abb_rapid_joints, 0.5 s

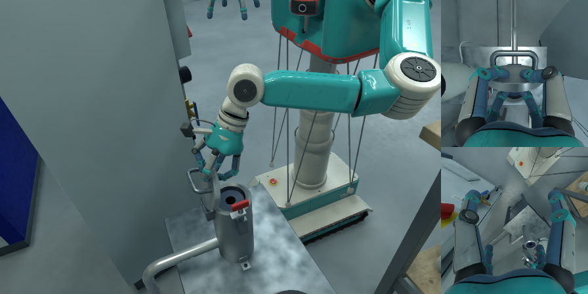R joints 101 20 -56 92 101 -107 6, 356 28 1132, 0 0 -100, 0 100 0, 126, tips 0 -73 123, 72 0 123, 0 72 123, -72 0 123. L joints 45 60 -35 88 -121 74 -16, 586 409 923, 44 1 -90, 64 -71 31, 21, tips 0 20 118, 20 0 119, 0 -14 117, -14 0 117. Torso joints 455. Camera 685 862 1394, -21 -73 -65, -93 35 -10
T_ROB_R: MoveAbsJ [100.7,20.5,-55.5,92.3,101.2,-106.9,5.5], vmax, fine, tool0;
T_ROB_R: g_MoveTo 126.1;
T_ROB_R: Set_thumb [0.0,-72.5,123.2];
T_ROB_R: Set_index [72.4,0.0,123.3];
T_ROB_R: Set_middle [0.0,72.4,123.3];
T_ROB_R: Set_ring [-72.4,0.0,123.3];
T_ROB_L: MoveAbsJ [44.8,60.2,-35.3,88.4,-121.2,74.5,-15.9], vmax, fine, tool0;
T_ROB_L: g_MoveTo 21.2;
T_ROB_L: Set_thumb [0.0,20.4,118.5];
T_ROB_L: Set_index [19.8,0.0,119.1];
T_ROB_L: Set_middle [0.0,-14.2,116.6];
T_ROB_L: Set_ring [-14.2,0.0,116.5];
Set_torso [455.1];

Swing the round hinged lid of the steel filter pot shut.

T_ROB_R: MoveAbsJ [100.6,20.5,-55.5,92.4,101.2,-106.8,5.5], vmax, fine, tool0;
T_ROB_L: MoveAbsJ [23.0,66.8,-30.3,109.8,-141.0,57.1,0.4], vmax, fine, tool0;
T_ROB_L: g_MoveTo 45.1;
T_ROB_L: Set_thumb [0.0,28.6,123.6];
T_ROB_L: Set_index [29.7,0.0,123.7];
T_ROB_L: Set_middle [0.0,-31.0,123.9];
T_ROB_L: Set_ring [-31.1,0.0,123.8];
